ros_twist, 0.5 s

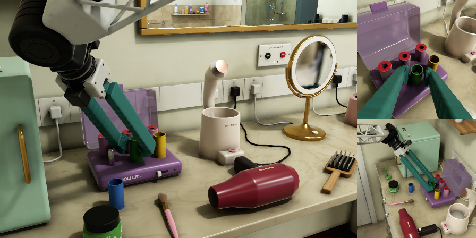R 987 430 96, 51 -45 -73, -67 -74 -1, 42. Camera 220 652 429, 86 -39 -32, -41 -91 0

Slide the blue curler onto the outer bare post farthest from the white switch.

twist: {linear: {x: -0.023, y: 0.017, z: 0.038}, angular: {x: 0.00, y: 0.00, z: 0.00}}
gripper: {position: 0.042}
